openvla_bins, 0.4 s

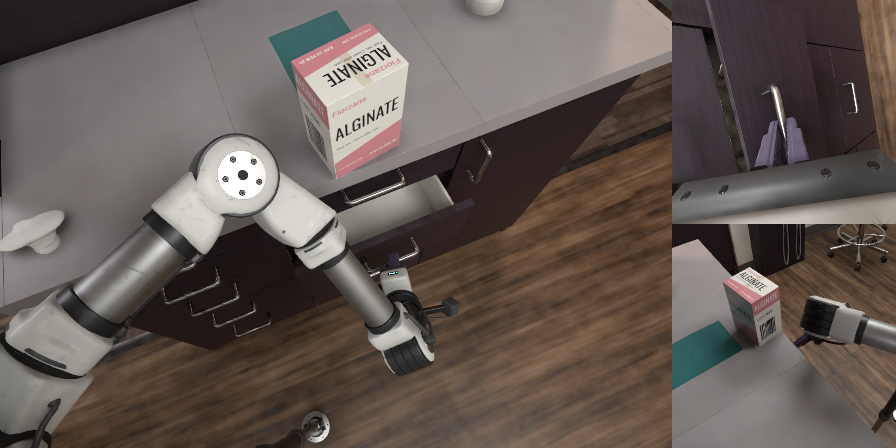R 119 78 779, 4 -51 86, 29 83 47, 10. Camera 1469, -7 -41 -91

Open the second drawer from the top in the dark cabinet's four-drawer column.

154 188 99 128 128 128 0
